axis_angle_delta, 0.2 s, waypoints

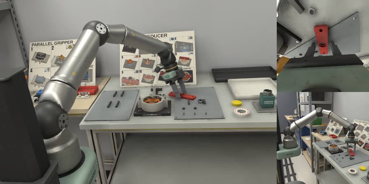R 540 -406 17, -18 -31 -93, 87 -49 0, 52. Base. Camera -603 -403 518, 91 16 -39, 14 -99 -10

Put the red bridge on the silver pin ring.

position: 0.0 0.0 0.0; rotation: 0.00 0.00 1.00 0.5; gripper: 1.2
base: 0.0 0.0 0.0
